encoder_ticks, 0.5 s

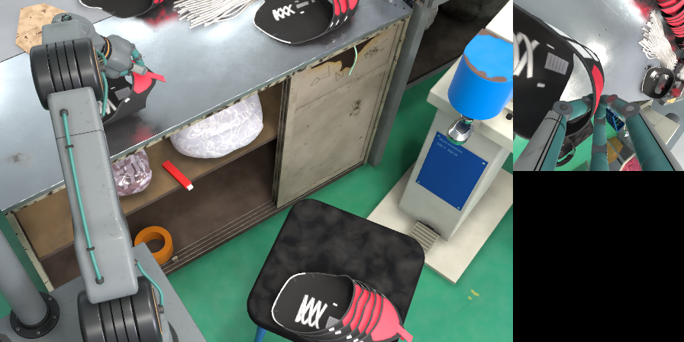R joints -72 49 83 -62 46 107, 380 587 912, 56 14 -82, 82 -22 53, 0, tips 0 -9 148, 5 5 148, -4 5 147. Torso joints 505. Camera 1 -423 2103, 32 44 -84, 83 -55 3
1231,2606,2987,1343,2571,3270,0,0,-9,148,5,5,148,-4,5,147,505

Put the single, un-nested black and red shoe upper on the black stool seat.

1261,2563,3009,1361,2571,3226,48,0,25,123,-31,-18,109,30,-17,110,505
